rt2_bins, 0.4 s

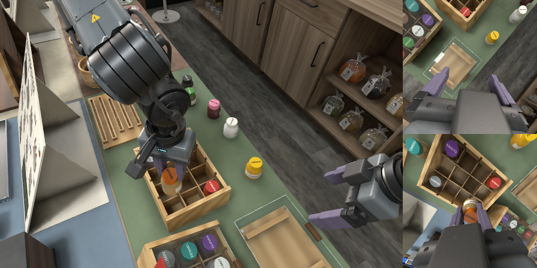R 455 -81 948, -1 0 -100, -4 100 0, 33. L 430 228 969, -11 -41 -91, -97 25 0, 94. Base. Camera 711 61 1415, -61 -19 -77, -31 95 1

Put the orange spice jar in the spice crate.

0 148 135 120 128 128 126 254 128 128 128 128 128 128 0 128 128 128
